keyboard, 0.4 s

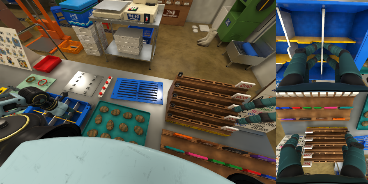R 359 259 71, 0 100 0, -97 0 25, 112, tips 19 -66 131, 19 66 131, -19 66 131, -19 -66 131. L -411 537 182, 0 100 0, 97 0 -24, 0, tips 19 9 130, 19 -7 131, -19 -8 131, -19 8 131. Base. Camera 572, 0 84 54, 100 0 0

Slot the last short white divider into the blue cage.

L> z9 thumb 0 4 0 index 0 -7 0 middle 0 -6 -1 ring 0 4 0
